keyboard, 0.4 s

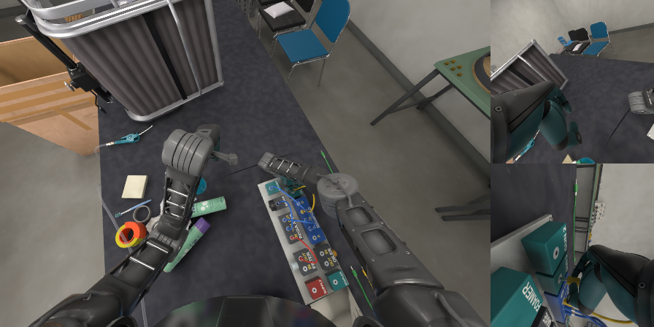R 254 823 164, 26 53 -81, 95 0 31, 1, tips 15 35 106, 18 57 108, 6 45 63, -10 43 56. L -90 476 234, 0 100 0, 0 0 -100, 11, tips 18 -28 106, 18 -65 107, 6 -43 75, -10 -41 66. Base. Head 0 69. Camera 895, 0 93 36, 100 0 0

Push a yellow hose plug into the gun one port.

R> x1 thumb 0 2 -1
